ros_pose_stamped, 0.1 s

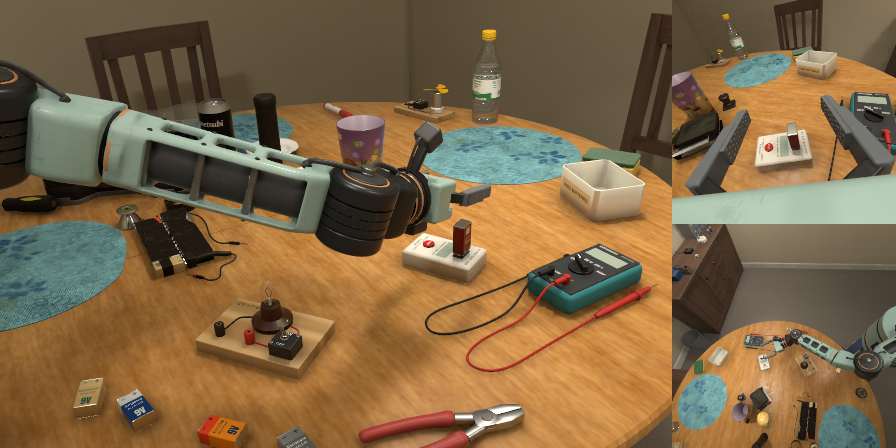R 748 -467 903, 91 -34 -25, -35 -94 -1, 80. Camera -15 -540 1244, 85 26 -46, 27 -96 -6
pose: {position: {x: 0.7478, y: -0.4673, z: 0.9030}, orientation: {x: 0.779, y: -0.142, z: 0.601, w: 0.106}}
gripper: {position: 0.0800}

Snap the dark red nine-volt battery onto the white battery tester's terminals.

finished: true
